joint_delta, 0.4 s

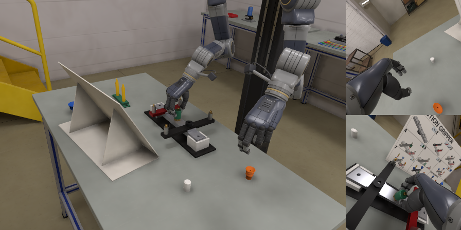R joints 43 -14 -76 97 -35 -63 37, 381 -5 83, 0 0 -100, 100 -2 0, 18, tips 9 30 123, 24 64 125, 6 62 124, -10 41 58, -21 40 53. L joints 70 12 -37 109 18 -82 -15, 421 398 195, 0 0 -100, -97 -24 0, 44, tips 15 -17 124, 23 -76 126, 6 -76 125, -10 -40 66, -21 -39 59. Torso joints 771. Base. Camera 962 792 635, -50 -71 -50, -83 55 5

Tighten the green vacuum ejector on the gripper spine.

R597476397474419456610483t513519494i498490497m500493499r500501499l500501498 L500501500498500501500501t500499500i500500500m500499500r500500500l500500499 B500500500
